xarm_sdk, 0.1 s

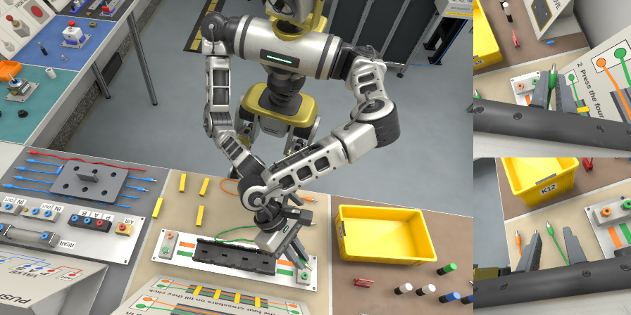R 413 190 110, -9 70 -71, 99 12 0, 34. L 584 227 204, 20 67 -71, 96 -28 0, 12. Base. Camera 826 156 877, -54 -21 -81, -39 92 2
right.set_servo_cartesian([413.1, 190.1, 109.6, -179.6, -44.9, 96.4])
right.set_gripper_position(264)
left.set_servo_cartesian([584.1, 226.9, 204.0, -179.9, -44.7, 73.6])
left.set_gripper_position(96)
base.move(0.0, 0.0, 0.0)

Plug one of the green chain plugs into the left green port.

right.set_servo_cartesian([408.9, 198.5, 94.7, -180.1, -45.3, 100.6])
left.set_servo_cartesian([584.0, 227.0, 203.9, -179.9, -44.7, 73.7])
left.set_gripper_position(0)
base.move(-0.2, 0.0, 0.0)
